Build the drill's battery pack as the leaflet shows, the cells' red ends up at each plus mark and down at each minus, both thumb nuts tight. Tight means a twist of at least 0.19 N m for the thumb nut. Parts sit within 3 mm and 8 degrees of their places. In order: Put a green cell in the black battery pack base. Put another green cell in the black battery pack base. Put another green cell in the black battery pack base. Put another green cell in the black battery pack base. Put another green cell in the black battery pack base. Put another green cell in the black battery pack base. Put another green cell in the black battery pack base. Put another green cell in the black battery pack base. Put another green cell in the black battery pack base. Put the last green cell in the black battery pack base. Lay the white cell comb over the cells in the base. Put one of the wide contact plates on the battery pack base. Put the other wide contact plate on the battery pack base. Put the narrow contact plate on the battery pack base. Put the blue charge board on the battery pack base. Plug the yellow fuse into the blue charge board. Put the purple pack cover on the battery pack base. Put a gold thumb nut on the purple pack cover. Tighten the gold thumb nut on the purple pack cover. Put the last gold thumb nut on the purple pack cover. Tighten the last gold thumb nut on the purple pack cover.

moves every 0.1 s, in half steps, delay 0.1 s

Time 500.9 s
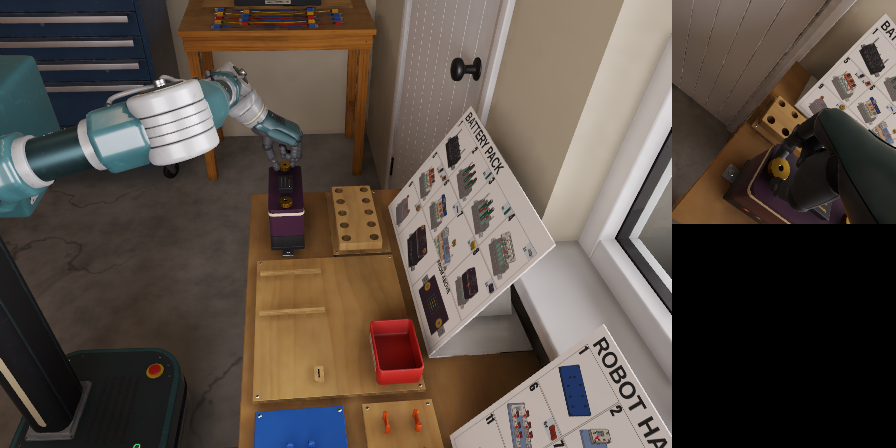C541 R472662484500600500598500520009t513530624i516564625m507545570r490542562l478541556e445589399

Rt503498500i498502500
Rt502495500i499505500
Rt501495500i500504500
Rt494498500i505502500
Rt487502500i512498500
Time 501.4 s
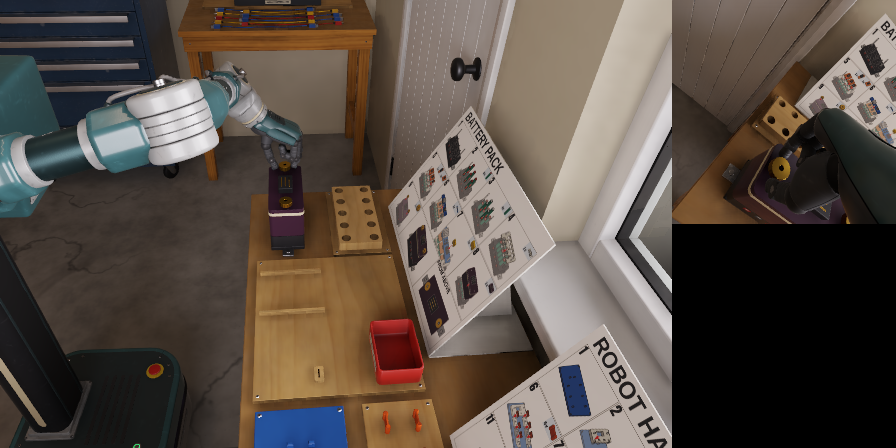C541 R472662484500600500598500521016t515526625i516569626m507545570r490542562l478541556e445589399

Rt484506500i515494500
Rt488508500i511492500
Rt497509499i504492499
Rt505511499i497490498
Rt509511498i494490497
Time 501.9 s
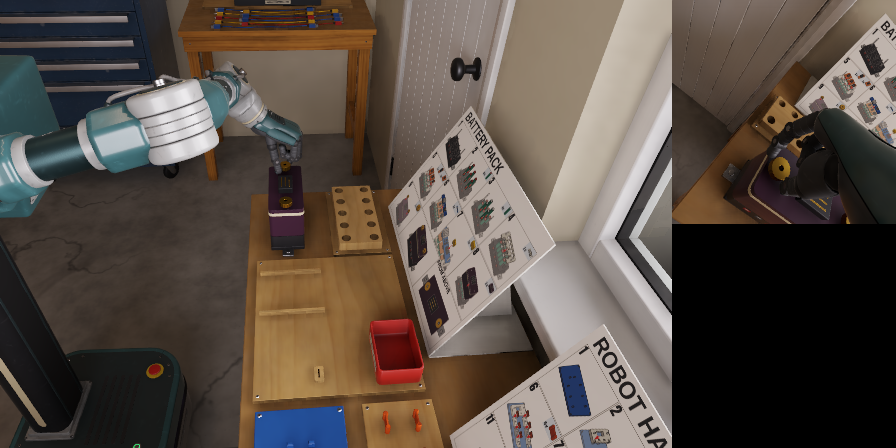C541 R472662484500600500598500520001t500535624i530558625m507545570r490542562l478541556e445589399

R498500501t509506499i495493498
Ri495494498
Rt509505499i495495498
Rt510505499i495495498
Rt511506498i494495497
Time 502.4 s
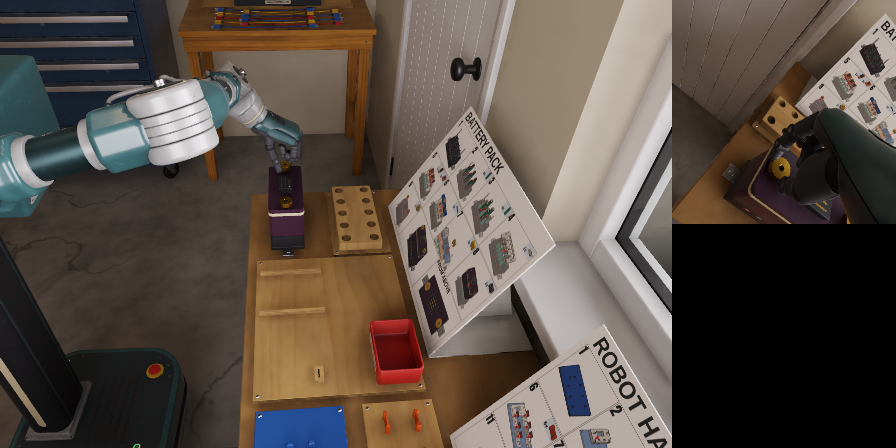C541 R472662484500600500598500521004t503534624i525560625m507545570r490542562l478541556e445589399

Rt512507498i494494497
Rt512508497i494493497
Rt512509498i495492498
hold
Rt506499500i497501500
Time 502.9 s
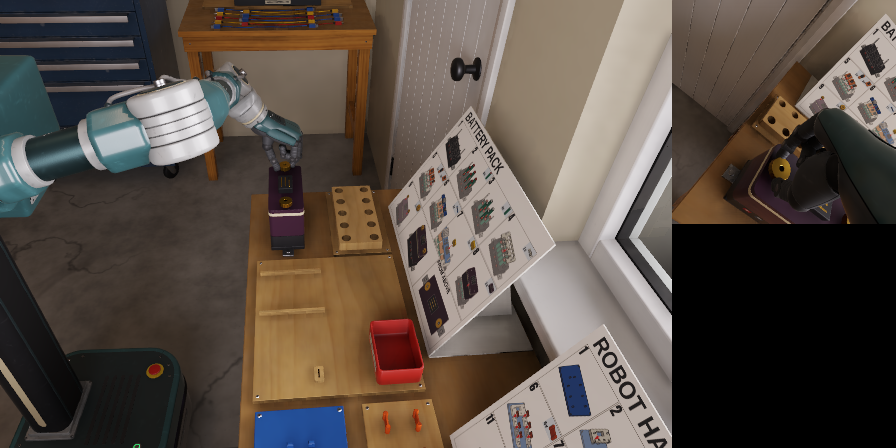C541 R472662484500600500598500521009t512530624i516564626m507545570r490542562l478541556e445589399

Rt505496500i498504500
Rt503495500i498505500
Rt498497500i503503500
Rt489500500i509500500
Rt484505500i514495500
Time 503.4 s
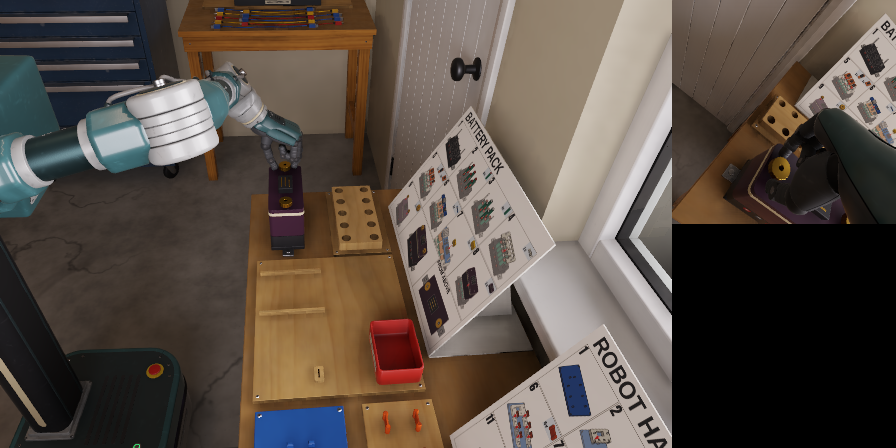C541 R472662484500600500598500520016t512526625i518569626m507545570r490542562l478541556e445589399

Rt485508500i513493500
Rt493509499i507492499
Rt502510499i499491498
Rt508511499i495490498
Rt510506500i495492498
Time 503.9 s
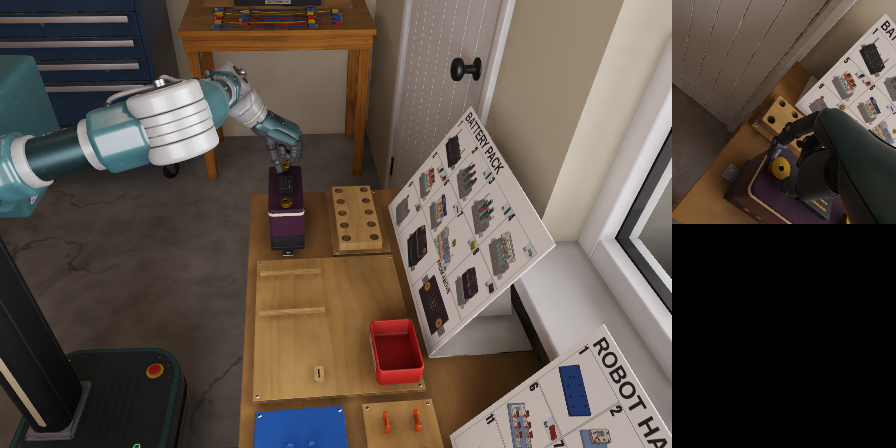C541 R472662484500600500598500520000t500536624i528558625m507545570r490542562l478541556e445589399

hold
Rt509505499i495495498
Rt510505499
Rt511505498i494495497
Rt513505498i494495497
Rt513506498i493494497
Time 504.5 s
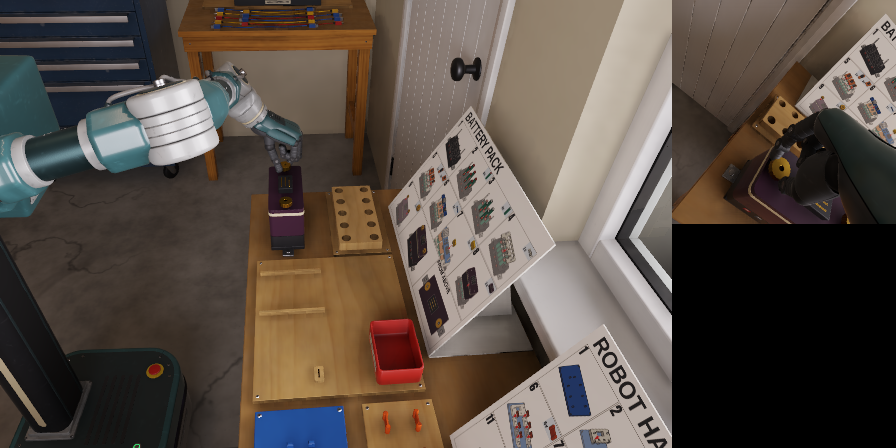C541 R472662484500600500598500521004t503534624i524560625m507545570r490542562l478541556e445589399

Rt514507498i494493498
Rt513508498
Rt510499500i496502500
Rt509497501i498503500
Rt507495501i498505500
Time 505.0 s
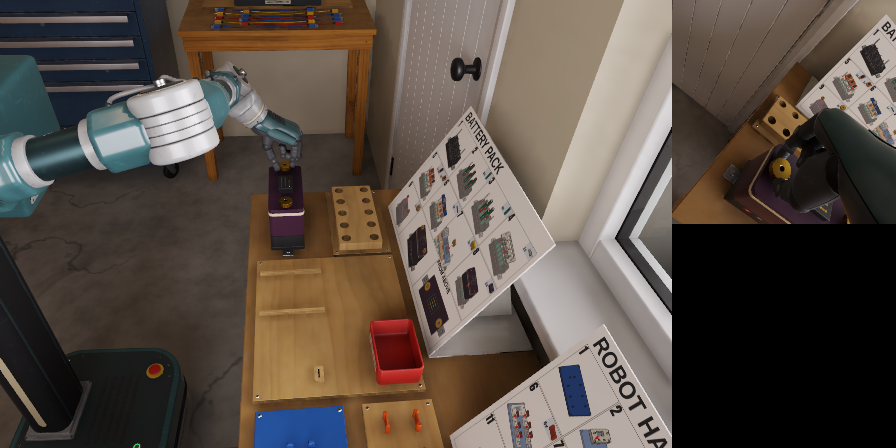C541 R472662484500600500598500521010t510529624i516565626m507545570r490542562l478541556e445589399

Rt502497500i500503500
Rt493499500i506501500
Rt486503500i512497500
Rt485507500i515493500
Rt490508499i510492499
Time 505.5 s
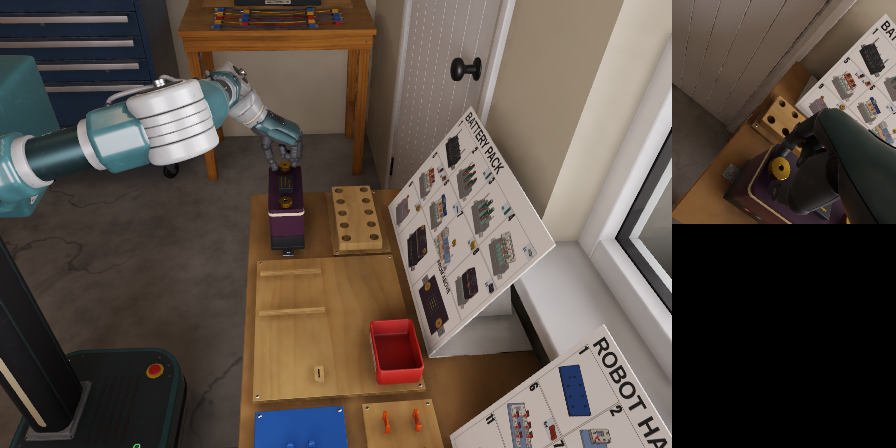C541 R472662484500600500598500520014t506527625i524567626m507545570r490542562l478541556e445589399

Rt498509500i502492499
Rt506510499i496490498
Rt508511499i494490498
Rt509507499i495493498
Ri496494498
